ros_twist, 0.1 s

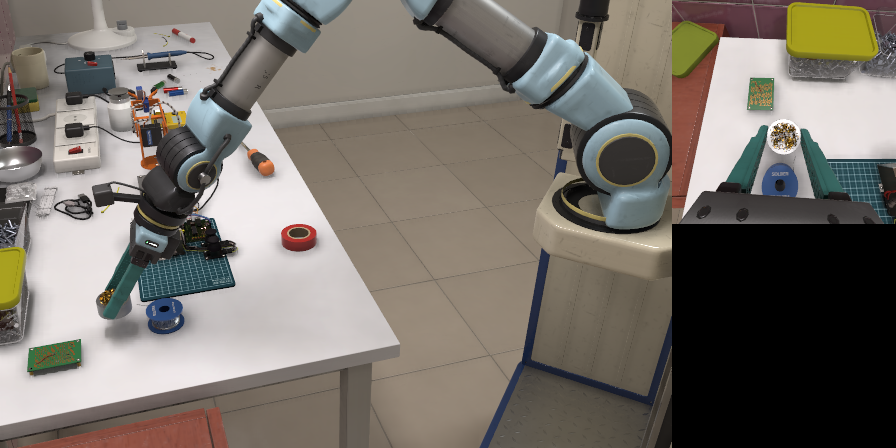R 526 -728 58, 35 -40 -85, -76 -65 0, 45. Camera 1126 -53 685, -76 -40 -51, -47 89 0

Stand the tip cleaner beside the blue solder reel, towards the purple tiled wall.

twist: {linear: {x: -0.003, y: -0.004, z: -0.001}, angular: {x: 0.00, y: 0.00, z: 0.00}}
gripper: {position: 0.036}
